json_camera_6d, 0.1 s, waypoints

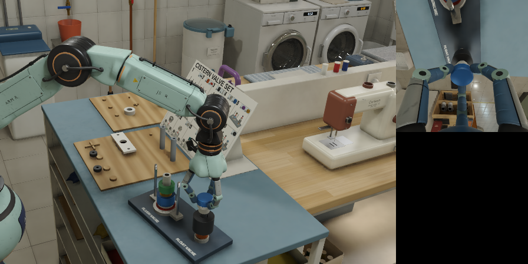R 18 175 1237, -7 87 48, 100 5 6, 37, tips 0 -26 146, 23 13 146, -24 13 146. Base. Camera 902, 6 -87 -48
{"arm": {"position": [0.018, 0.175, 1.237], "rotation": [-0.025, -0.483, 0.875, 0.997, 0.049, 0.056], "gripper": 0.037, "thumb": [0.000, -0.026, 0.146], "index": [0.023, 0.013, 0.146], "middle": [-0.024, 0.013, 0.146]}, "base": [0.000, 0.000, 0.000]}

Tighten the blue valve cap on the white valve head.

{"arm": {"position": [0.018, 0.176, 1.236], "rotation": [0.018, -0.483, 0.876, 0.998, 0.062, 0.014], "gripper": 0.023, "thumb": [0.000, -0.009, 0.139], "index": [0.001, 0.001, 0.135], "middle": [-0.004, -0.002, 0.136]}, "base": [0.000, 0.000, 0.000]}
